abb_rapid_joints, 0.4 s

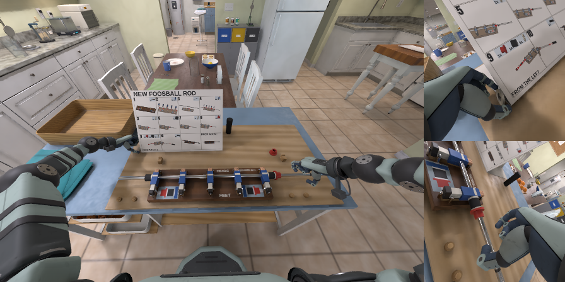R joints 170 31 -36 130 -18 -12 -69, 386 -340 933, -1 0 -100, 86 50 -1, 24, tips 14 14 91, 14 65 92, 5 36 62, -8 34 55. L joints 96 44 15 45 -48 -37 -15, 612 360 851, -1 -55 -84, -95 25 -16, 23, tips 13 -15 105, 13 -64 105, 5 -36 62, -8 -34 56. Torso joints 679. Base. Camera 133 -1 1411, 68 -2 -74, -2 -100 0
T_ROB_R: MoveAbsJ [169.6,30.5,-35.6,129.8,-18.0,-11.7,-69.1], vmax, fine, tool0;
T_ROB_R: g_MoveTo 24.4;
T_ROB_R: Set_thumb [13.8,13.6,90.8];
T_ROB_R: Set_index [13.6,64.8,91.5];
T_ROB_R: Set_middle [5.3,36.4,62.1];
T_ROB_R: Set_ring [-8.4,33.7,55.4];
T_ROB_L: MoveAbsJ [96.2,44.0,14.5,45.3,-47.8,-36.7,-15.2], vmax, fine, tool0;
T_ROB_L: g_MoveTo 22.5;
T_ROB_L: Set_thumb [12.9,-14.9,104.7];
T_ROB_L: Set_index [12.6,-63.7,105.3];
T_ROB_L: Set_middle [5.3,-36.4,62.3];
T_ROB_L: Set_ring [-7.9,-33.5,55.7];
Set_torso [678.5];
Set_base [0.0,0.0,0.0];

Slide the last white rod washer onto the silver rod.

T_ROB_R: g_MoveTo 24.2;
T_ROB_R: Set_thumb [13.7,13.7,90.8];
T_ROB_R: Set_middle [5.3,36.1,62.4];
T_ROB_R: Set_ring [-8.4,33.7,55.5];
T_ROB_L: MoveAbsJ [96.3,44.0,14.6,45.1,-47.8,-37.1,-15.0], vmax, fine, tool0;
T_ROB_L: g_MoveTo 8.6;
T_ROB_L: Set_thumb [12.5,-25.8,104.7];
T_ROB_L: Set_index [12.6,-52.8,105.3];
T_ROB_L: Set_middle [5.2,-36.8,62.0];
T_ROB_L: Set_ring [-8.1,-33.6,55.9];
